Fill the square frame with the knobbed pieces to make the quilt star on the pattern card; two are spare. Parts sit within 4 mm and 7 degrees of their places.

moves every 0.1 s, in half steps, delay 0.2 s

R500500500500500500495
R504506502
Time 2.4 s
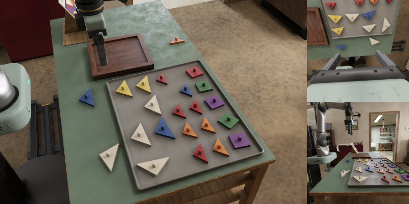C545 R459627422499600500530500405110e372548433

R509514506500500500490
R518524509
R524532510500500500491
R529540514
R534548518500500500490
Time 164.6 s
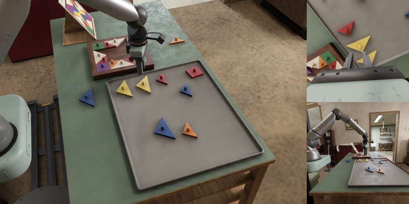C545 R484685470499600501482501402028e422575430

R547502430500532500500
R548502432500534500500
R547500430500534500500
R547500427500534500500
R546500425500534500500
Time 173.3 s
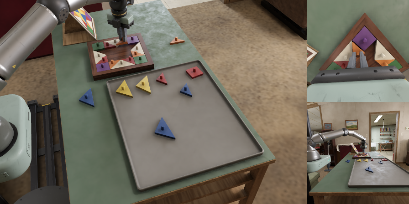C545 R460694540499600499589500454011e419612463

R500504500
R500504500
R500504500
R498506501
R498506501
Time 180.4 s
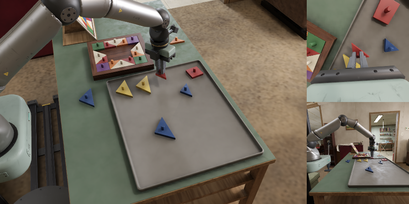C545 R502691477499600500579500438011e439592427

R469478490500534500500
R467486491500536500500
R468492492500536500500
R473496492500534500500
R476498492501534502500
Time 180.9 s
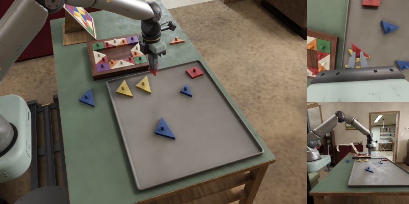C545 R494685475499600500554500416011e432583427

R481500493498532501500
R487500495500526500500
R489498498500520500500
hold
R497500499500504500500
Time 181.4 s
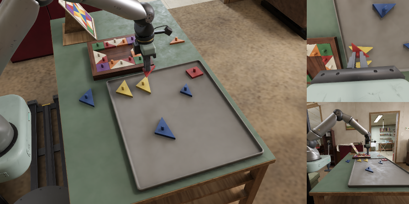C545 R489684474499600500527500404011e427578428

hold
hold
B500501500
B500507500
B500518500
B500531500
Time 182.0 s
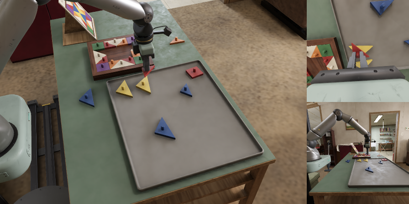C545 R488684473499600500524500403011e426578428

B500543500
B500552500
B500558500
B499562501
B499562501
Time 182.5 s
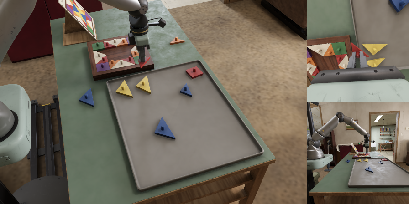C545 R483684491499600500524500403011e421578446

B501560500
B501555500
B499548500
B499539500
B501528500
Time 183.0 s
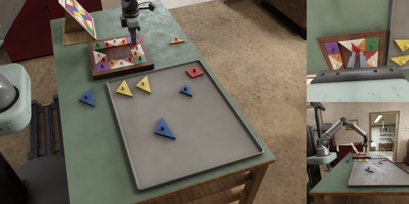C545 R473684523499600500524500403011e411578478

B501515500
hold
hold
hold
hold
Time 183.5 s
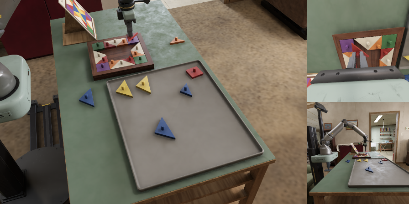C545 R469684536499600500524500403011e407578490

R500500500
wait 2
R500506500
R501514502
R501522502
R501524502
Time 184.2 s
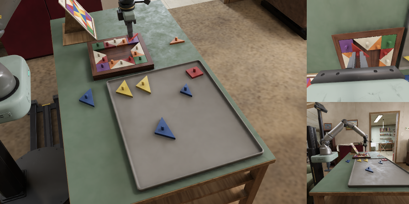C545 R470685536499600500524500403011e408578490

R500524500
R500524500
R500520500
R500514500
R500508500
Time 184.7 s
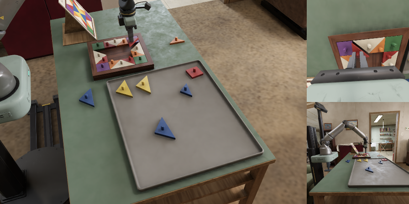C545 R470692536499600500524500403011e410581492

R500506500
hold
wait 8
R501500497
hold
hold
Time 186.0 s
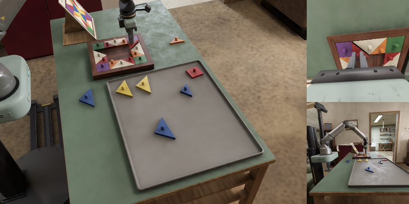C545 R470693536499600500524500403011e410582492

hold
R500502500
R499502498
R499502498
R499504498
R497506499
